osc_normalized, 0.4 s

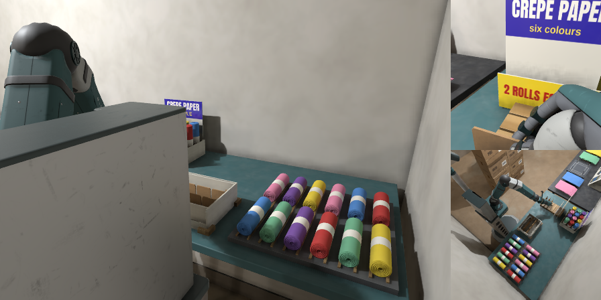R 461 -501 51, 62 -6 -79, -5 -100 4, 0, tips 15 40 124, 21 54 125, 4 55 125. Base. Camera -340 172 432, 43 -85 -32, -89 -45 0

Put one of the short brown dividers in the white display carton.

[0.000, 0.000, 0.036, 0.000, 0.000, 0.000, 1.00, 0.001, 0.034, -0.014, 0.000, -0.024, -0.008, 0.000, -0.014, -0.002, 0.000, 0.000, 0.000]
